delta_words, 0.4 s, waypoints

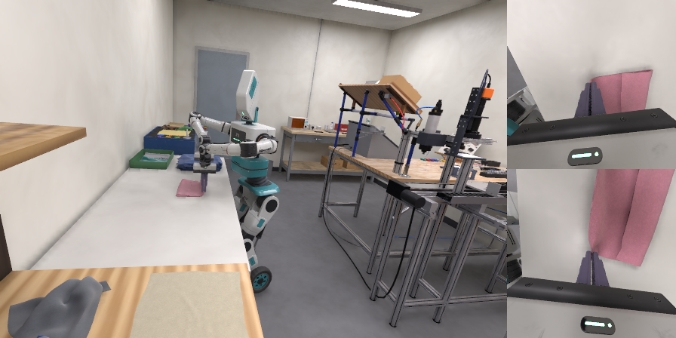R -295 595 1673, 0 100 -9, -98 -1 -18, 4. L -246 591 1438, -2 100 9, -98 0 -19, 3. Base. Camera 1455, 3 29 96, 100 -9 0

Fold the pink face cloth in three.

R left 25 up 26 near 5 tipaway 0 open 2 L left 32 up 29 near 6 tipright 4 close 3 B499500500
